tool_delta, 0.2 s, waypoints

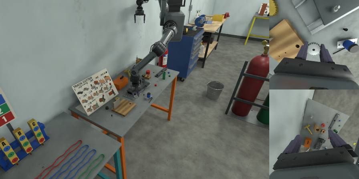R 53 486 2078, 0 100 0, 100 0 -5, 94. L -2 1007 1343, 0 100 0, 96 0 29, 41. Base. Camera 1079, -1 57 82, 100 1 0

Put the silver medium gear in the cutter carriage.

L514506465500500501490 B500500500
